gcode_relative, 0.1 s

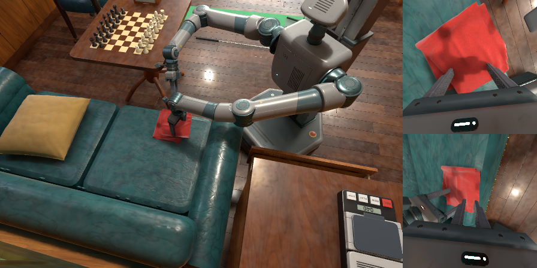R 614 -354 548, 28 47 -84, -60 -60 -53, 24. L 675 -223 465, 5 -9 -99, -89 -46 0, 103. Camera 885 471 1604, -22 -44 -87, -85 52 -5

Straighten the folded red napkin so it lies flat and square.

T2 G91 G1 X-1.2 Y-1.3 Z-0.5 A0.0 B0.0 C0.0 S103.6
